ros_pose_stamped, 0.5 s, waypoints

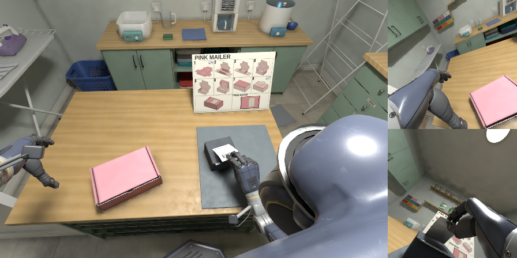R 303 -332 996, 94 -18 -29, 29 -6 96, 0, tips 15 41 124, 24 52 125, 6 53 125, -10 43 56, -22 41 51. L 479 155 1167, 12 -15 -98, -99 6 -13, 96, tips 15 16 120, 21 -110 122, 4 -111 123, -12 -111 120, -28 -108 99. Base. Head -32 52. Camera 95 -40 1592, 52 -33 -79, -53 -85 0
right_pose: {position: {x: 0.3033, y: -0.3322, z: 0.9961}, orientation: {x: 0.621, y: 0.512, z: 0.379, w: 0.458}}
right_gripper: {position: 0.0000}
right_thumb: {thumb_x: 0.0147, thumb_y: 0.0413, thumb_z: 0.1237}
right_index: {index_x: 0.0238, index_y: 0.0515, index_z: 0.1254}
right_middle: {middle_x: 0.0058, middle_y: 0.0527, middle_z: 0.1247}
right_ring: {ring_x: -0.0100, ring_y: 0.0431, ring_z: 0.0558}
right_little: {little_x: -0.0217, little_y: 0.0410, little_z: 0.0510}
left_pose: {position: {x: 0.4793, y: 0.1553, z: 1.1666}, orientation: {x: 0.678, y: -0.729, z: 0.097, w: 0.006}}
left_gripper: {position: 0.0960}
left_thumb: {thumb_x: 0.0149, thumb_y: 0.0161, thumb_z: 0.1204}
left_index: {index_x: 0.0208, index_y: -0.1101, index_z: 0.1221}
left_middle: {middle_x: 0.0038, middle_y: -0.1105, middle_z: 0.1231}
left_ring: {ring_x: -0.0125, ring_y: -0.1106, ring_z: 0.1197}
left_little: {little_x: -0.0284, little_y: -0.1077, little_z: 0.0993}
base: {forward: 0.0000, left: 0.0000, turn_left: 0.000}
head: {pan: -0.560, tilt: 0.906}

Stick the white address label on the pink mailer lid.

right_pose: {position: {x: 0.3039, y: -0.3323, z: 1.0039}, orientation: {x: 0.621, y: 0.511, z: 0.379, w: 0.458}}
right_thumb: {thumb_x: 0.0160, thumb_y: 0.0529, thumb_z: 0.1194}
right_index: {index_x: 0.0216, index_y: 0.0441, index_z: 0.1221}
right_middle: {middle_x: 0.0054, middle_y: 0.0486, middle_z: 0.1224}
right_ring: {ring_x: -0.0101, ring_y: 0.0434, ring_z: 0.0556}
right_little: {little_x: -0.0213, little_y: 0.0410, little_z: 0.0510}
left_thumb: {thumb_x: 0.0150, thumb_y: 0.0164, thumb_z: 0.1211}
left_index: {index_x: 0.0208, index_y: -0.1103, index_z: 0.1221}
left_middle: {middle_x: 0.0038, middle_y: -0.1107, middle_z: 0.1231}
left_ring: {ring_x: -0.0132, ring_y: -0.1101, ring_z: 0.1197}
left_little: {little_x: -0.0285, little_y: -0.1077, little_z: 0.0993}
base: {forward: 0.0001, left: 0.0000, turn_left: 0.000}
head: {pan: -0.559, tilt: 0.906}
